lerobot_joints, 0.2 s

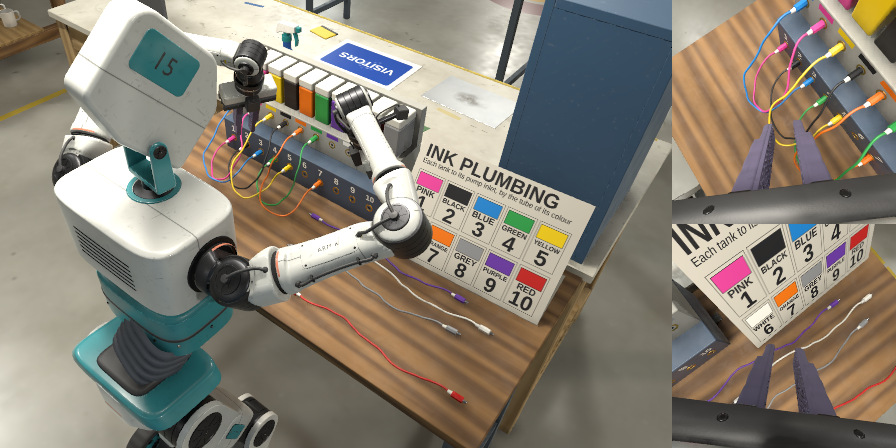R joints 128 47 -102 104 -83 103 -82, 474 -287 230, 27 -27 -93, -72 -70 0, 26. L joints 132 21 -107 93 -69 102 -53, 457 153 229, 17 33 -93, 89 -45 0, 26. Torso joints 328. Base. Camera -402 -776 1071, 59 43 -69, 61 -79 3
{"right_j1.pos": 128.4, "right_j2.pos": 47.0, "right_j3.pos": -102.2, "right_j4.pos": 104.0, "right_j5.pos": -83.2, "right_j6.pos": 103.4, "right_j7.pos": -82.0, "right_grip.pos": 20, "left_j1.pos": 131.8, "left_j2.pos": 20.9, "left_j3.pos": -107.4, "left_j4.pos": 93.3, "left_j5.pos": -68.9, "left_j6.pos": 101.8, "left_j7.pos": -52.8, "left_grip.pos": 20, "t1.pos": 328.4, "forward.pos": 0.0, "left.pos": 0.0, "turn_left.pos": 0.0}

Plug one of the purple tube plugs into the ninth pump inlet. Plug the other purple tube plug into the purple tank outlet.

{"right_j1.pos": 128.4, "right_j2.pos": 46.8, "right_j3.pos": -102.2, "right_j4.pos": 103.9, "right_j5.pos": -83.2, "right_j6.pos": 103.6, "right_j7.pos": -81.6, "right_grip.pos": 20, "left_j1.pos": 131.9, "left_j2.pos": 20.9, "left_j3.pos": -107.3, "left_j4.pos": 93.4, "left_j5.pos": -68.8, "left_j6.pos": 101.7, "left_j7.pos": -52.6, "left_grip.pos": 20, "t1.pos": 328.4, "forward.pos": 0.0, "left.pos": 0.0, "turn_left.pos": -6.6}
